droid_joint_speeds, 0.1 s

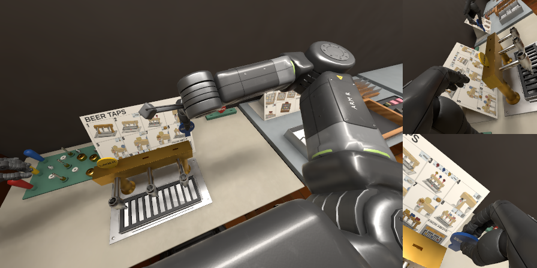R joints 104 37 -90 132 63 -95 96, 393 -89 290, 6 -2 -100, 100 -3 6, 0, tips 15 38 124, 24 53 125, 5 53 125, -10 43 56, -22 42 51. L joints 78 97 -78 99 147 -71 -78, 345 399 274, 12 -32 -94, -32 88 -34, 96, tips 15 12 123, 21 -106 124, 4 -106 125, -13 -107 122, -28 -104 102. Torso joints 319. Base. Head -20 49. Camera 75 -25 626, 60 -23 -77, -34 -94 1

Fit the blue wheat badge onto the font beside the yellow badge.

[-0.01, -0.73, 0.07, -0.31, 0.06, -0.24, 0.35, 1.00, 0.000, 0.000, 0.000, 0.000, 0.000, 0.000, 0.000, 0.000, 0.000, 0.000, 0.000, 0.000, 0.000, 0.000, 0.000, 0.00, 0.00, 0.00, 0.01, 0.00, 0.00, 0.01, 0.00, 0.000, 0.000, 0.000, 0.000, 0.000, 0.000, 0.000, 0.000, 0.000, 0.000, 0.000, 0.000, 0.000, 0.000, 0.000, -0.001, 0.000, 0.000, 0.00, 0.00, 0.00]
